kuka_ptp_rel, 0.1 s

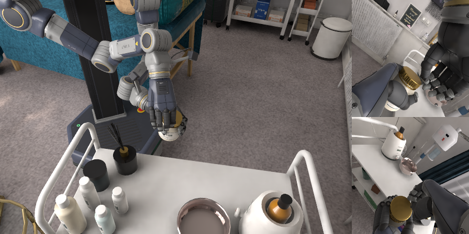R joints -63 61 32 65 -55 -88 35, 533 130 736, -1 0 -100, 98 -20 -1, 0, tips 12 58 109, 20 61 122, 5 63 122, -12 72 122, -27 74 109. L joints 0 3 -34 99 -72 -67 152, 540 140 700, 96 -14 -25, -15 -99 -4, 34, tips 17 -23 122, 20 -72 123, 5 -73 124, -12 -76 121, -27 -84 109. Torso joints 330. Camera 1054 -61 1287, -67 28 -69, 37 93 1

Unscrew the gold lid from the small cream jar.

R: SET_thumb({thumb_x -0.5, thumb_y -5.8, thumb_z 8.1})
R: SET_index({index_x 0.2, index_y -0.9, index_z 0.7})
R: SET_middle({middle_x -0.3, middle_y -1.3, middle_z 0.1})
R: SET_ring({ring_x 0.0, ring_y -7.0, ring_z 0.0})
R: SET_little({little_x 0.0, little_y -8.0, little_z 0.0})
L: GRIP(18.8)
